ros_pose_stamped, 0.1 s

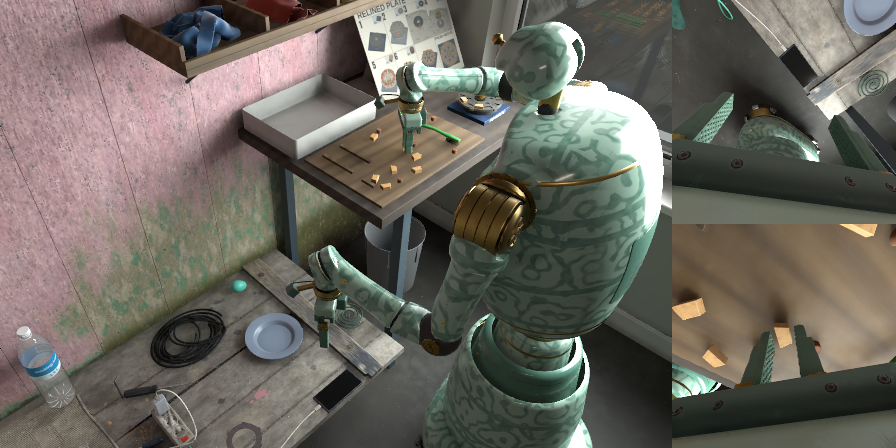R 525 -214 852, -1 0 -100, 66 -75 -1, 25. L 422 292 630, 0 0 -100, 47 -88 0, 110. Base. Camera -139 991 1746, 46 -60 -66, -80 -61 0
right_pose: {position: {x: 0.5252, y: -0.2136, z: 0.8524}, orientation: {x: -0.936, y: -0.351, z: 0.005, w: 0.003}}
right_gripper: {position: 0.0246}
left_pose: {position: {x: 0.4217, y: 0.2920, z: 0.6302}, orientation: {x: -0.970, y: -0.242, z: 0.001, w: 0.001}}
left_gripper: {position: 0.1100}
base: {forward: 0.0000, left: 0.0000, turn_left: 0.000}

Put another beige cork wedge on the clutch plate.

right_pose: {position: {x: 0.5247, y: -0.2142, z: 0.8478}, orientation: {x: -0.936, y: -0.351, z: 0.001, w: 0.001}}
